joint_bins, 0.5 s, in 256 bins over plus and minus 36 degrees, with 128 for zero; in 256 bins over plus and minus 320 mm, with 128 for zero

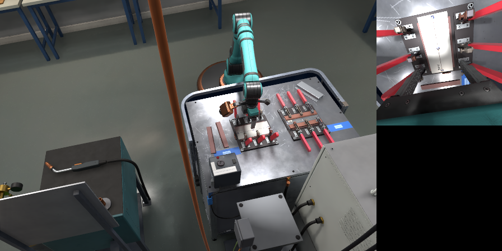R joints 27 21 77 0 82 75, 779 -368 120, 0 0 -100, 98 -22 0, 98. Base. Camera 1590 -1020 1340, -60 21 -77, 44 90 -9

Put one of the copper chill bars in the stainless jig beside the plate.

138 128 130 128 127 45 226 128 128 128
